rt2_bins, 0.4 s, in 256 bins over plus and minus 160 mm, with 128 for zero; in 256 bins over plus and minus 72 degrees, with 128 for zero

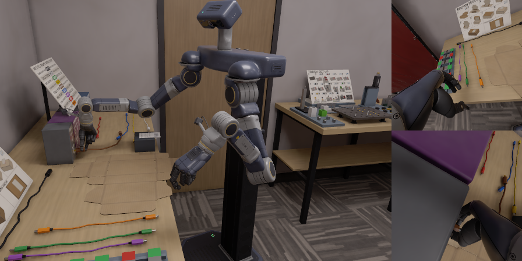R 610 -378 55, 26 36 -90, -31 -85 -43, 15, tips 15 29 124, 23 58 125, 6 60 125, -11 43 56, -22 42 51. L 380 332 176, 1 -21 -98, -100 -9 0, 29, tips 15 -25 124, 24 -69 126, 6 -69 125, -10 -40 66, -22 -39 59. Base. Camera 739 1084 667, -44 -83 -35, -89 46 2

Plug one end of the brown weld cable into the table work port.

0 135 127 130 128 128 128 255 129 135 124 127 125 127 128 125 126 128 128 128 128 128 128 128 128 128 128 128 128 178 128 128 128 128 128 128 128 128 128 128 128 128 128 128 128 128 128 128
